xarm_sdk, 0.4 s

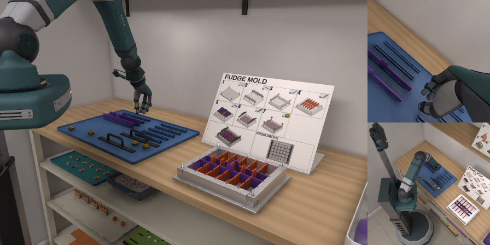R 363 460 945, -20 -4 -98, 72 67 -18, 13, tips 15 33 124, 24 60 125, 6 61 125. Base. Camera 336 -772 1309, 17 93 -33, 98 -18 0
arm.set_servo_cartesian([363.0, 460.0, 944.7, -169.8, -6.2, 132.1])
arm.set_gripper_position(115)
arm.move_thumb(15.2, 32.7, 124.2)
arm.move_index(24.0, 60.4, 125.2)
arm.move_middle(6.1, 60.9, 125.3)
base.move(0.0, 0.0, 0.0)

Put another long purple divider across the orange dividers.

arm.set_servo_cartesian([313.9, 549.8, 945.5, -164.1, -10.4, 127.7])
arm.set_gripper_position(116)
arm.move_thumb(15.4, 32.7, 124.2)
arm.move_index(23.9, 61.5, 125.2)
arm.move_middle(6.1, 61.0, 125.3)
